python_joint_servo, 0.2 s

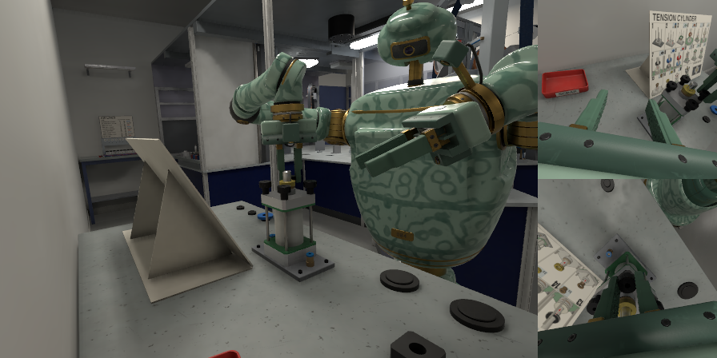R joints 117 32 -87 108 -115 118 163, 463 -111 1017, 1 1 -100, -80 59 0, 22. L joints 89 60 -64 128 82 -52 -139, 536 118 1071, 61 -66 -43, -74 -68 0, 56. Torso joints 235. Base. Camera 893 317 1125, -64 -74 -18, -75 66 -5
right.servo_j([2.048, 0.564, -1.517, 1.880, -2.002, 2.059, 2.849])
right.gripper.move(0.022)
left.servo_j([1.549, 1.053, -1.113, 2.240, 1.428, -0.913, -2.425])
left.gripper.move(0.056)
torso.move(0.235)
base.move(0.000, 0.000, 0.000)

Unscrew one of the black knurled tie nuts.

right.servo_j([2.046, 0.563, -1.518, 1.876, -2.002, 2.060, 2.855])
right.gripper.move(0.000)
left.servo_j([1.549, 1.052, -1.114, 2.239, 1.429, -0.913, -2.426])
